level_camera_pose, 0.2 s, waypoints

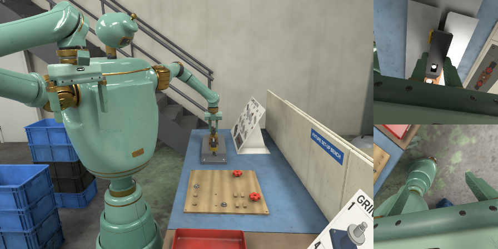R -268 137 608, 0 100 0, -64 0 -76, 110. L 151 499 1529, 0 100 0, 100 0 -10, 30. Base. Camera 588, -1 28 96, 100 4 0
R433534402500600500436500424110 L538625632500600500600500490030 B500500500

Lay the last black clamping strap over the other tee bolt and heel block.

R433534402500600500436500423110 L538626632500600500599500489000
